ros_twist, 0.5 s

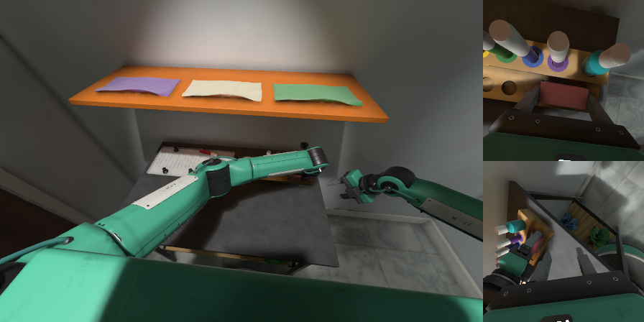R 514 -343 94, 35 35 -87, -62 -61 -50, 50. L 620 -225 35, 34 -1 -94, -1 -100 0, 89. Base. Head 6 49. Camera 133 4 669, 65 7 -75, 10 -100 0

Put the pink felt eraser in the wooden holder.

right_twist: {linear: {x: 0.000, y: 0.000, z: 0.000}, angular: {x: 0.00, y: 0.00, z: 0.00}}
right_gripper: {position: 0.050}
left_twist: {linear: {x: 0.000, y: 0.000, z: 0.000}, angular: {x: 0.00, y: 0.00, z: 0.00}}
left_gripper: {position: 0.101}
cmd_vel: {linear: {x: 0.000, y: 0.000}, angular: {z: 0.000}}
head: {pan: 0.00, tilt: 0.00}
